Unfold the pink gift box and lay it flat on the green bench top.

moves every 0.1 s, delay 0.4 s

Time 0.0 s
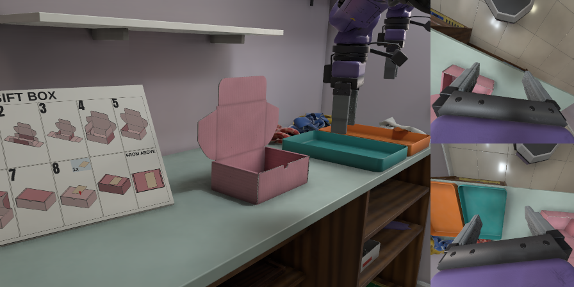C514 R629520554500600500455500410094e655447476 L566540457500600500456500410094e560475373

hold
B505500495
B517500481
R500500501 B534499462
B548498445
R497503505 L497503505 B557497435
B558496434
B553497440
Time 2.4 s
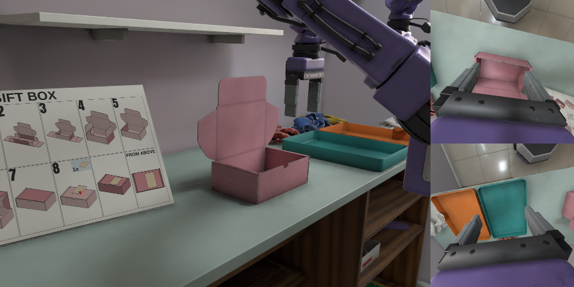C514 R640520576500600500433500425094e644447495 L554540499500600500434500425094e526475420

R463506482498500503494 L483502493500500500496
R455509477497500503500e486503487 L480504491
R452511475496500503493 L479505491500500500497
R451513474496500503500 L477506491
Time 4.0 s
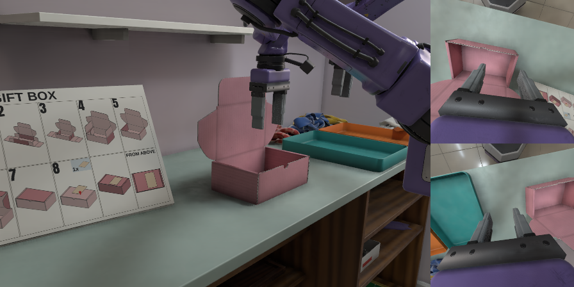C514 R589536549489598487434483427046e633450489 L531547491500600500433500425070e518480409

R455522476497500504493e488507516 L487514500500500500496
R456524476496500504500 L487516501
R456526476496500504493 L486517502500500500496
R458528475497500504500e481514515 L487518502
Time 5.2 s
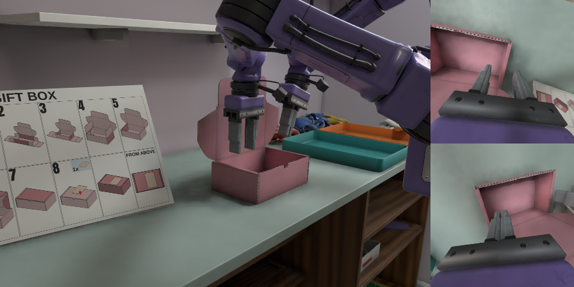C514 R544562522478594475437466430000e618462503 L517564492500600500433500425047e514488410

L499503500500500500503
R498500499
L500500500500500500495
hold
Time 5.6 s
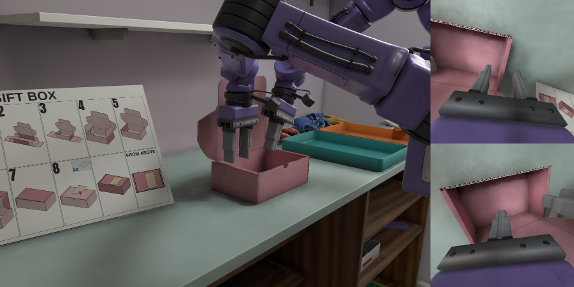C514 R537569517475593473437463431000e613467506 L515568493500600500433500425047e514491411

hold
hold
hold
R500504498 L500503500
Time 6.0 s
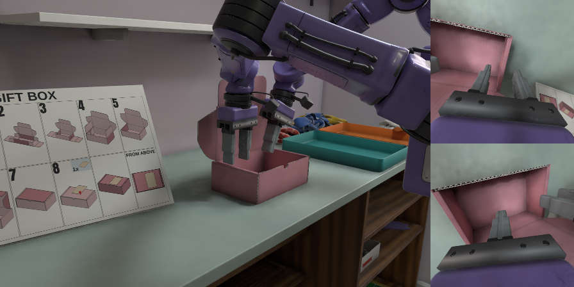C514 R537568517475593473438463431000e612467506 L515568492500600500433500425045e513491411

R499510497 L500507500500500501494
R497518494 L500513500
R495523492e491513507 L499518500500500500496
R494527491500499500500 L499522500
R494530490 L500524500500500500497
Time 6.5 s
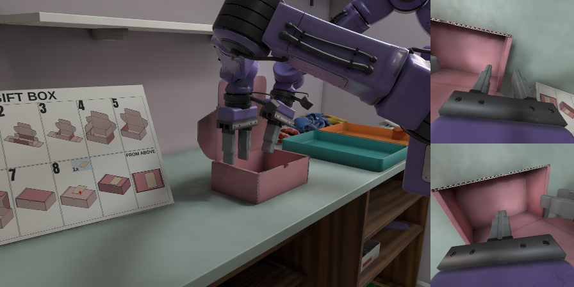C514 R537570517475593473438463431000e612468506 L515570492500600500434499425039e513491411

R494530491e487518508 L500523500
R493529491 L500521500
R494523494500500500500 L499517500
R496518495e493513505 L499513500
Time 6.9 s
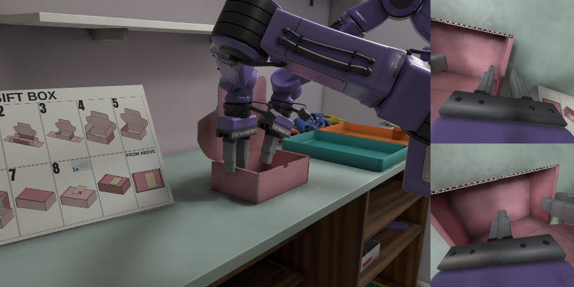C514 R535578514475593472438463431000e609473509 L515576493500600499434499425032e513495413

R499511498
R500505498 L500503500501500500503
hold
L501500500500500500495
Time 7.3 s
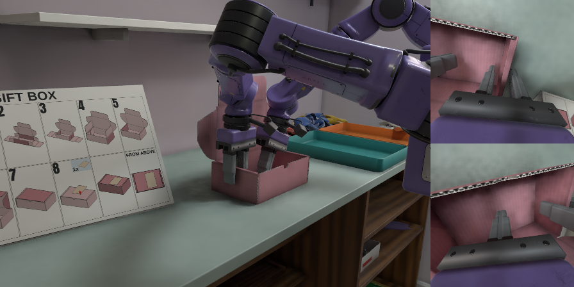C514 R533588511476593472438463431000e605478510 L514583492500600499433499425032e512497414

hold
hold
hold
R500501501
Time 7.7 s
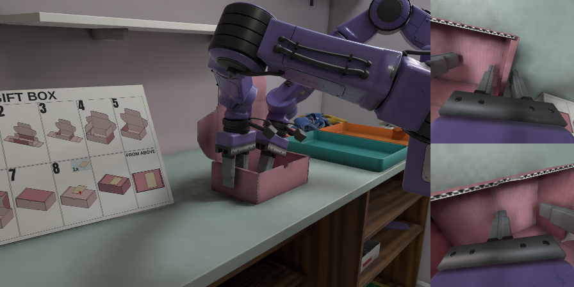C514 R533588511475593472438463431000e605479511 L514583493500600500434500425030e512498414

R500504500
R500507500
R500509500
R500509500
R500510500
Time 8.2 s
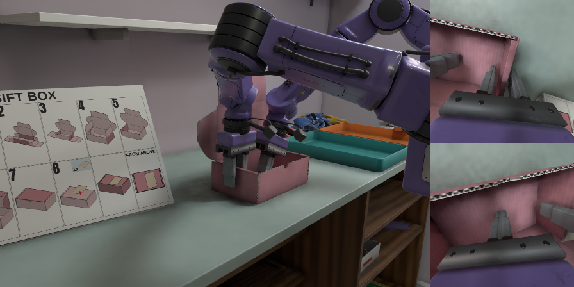C514 R533589511475593472438463431000e604479511 L514583493500600499434499425030e512498414

R500509500
R500508500
hold
hold
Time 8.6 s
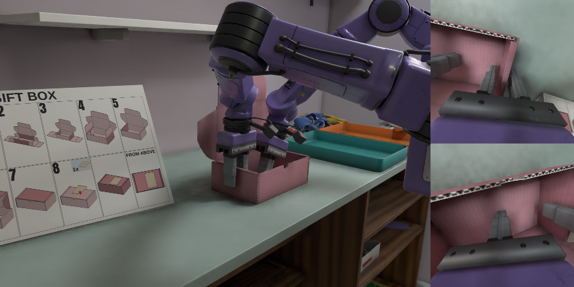C514 R533590511475593472438463431000e604480512 L515583492499600500433499425030e512498414

hold
L499501501500500500497
L499501501500500500508
L499501501500500500497
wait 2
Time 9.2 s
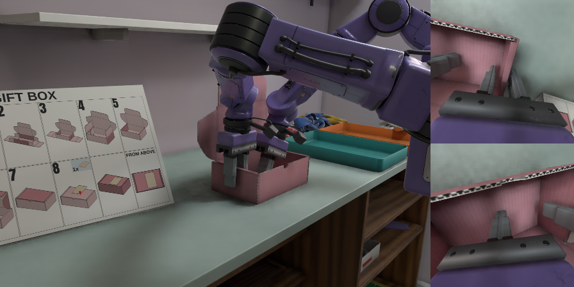C514 R533590511475593472438463431000e604480512 L515583492499600500433499425027e512498414

L499500501500500500497
hold
L499501501500500500497
hold
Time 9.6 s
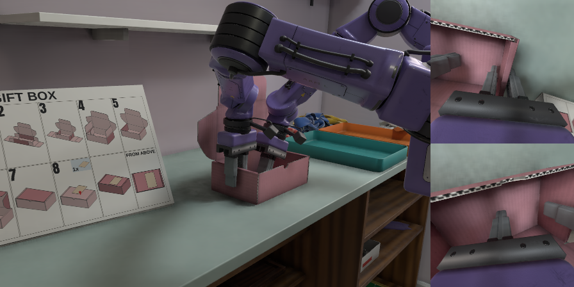C514 R533590511475593472438463431000e604480512 L515583492499600500434499425024e512498414

L499501501500500500497
hold
L499501501500500500497
hold
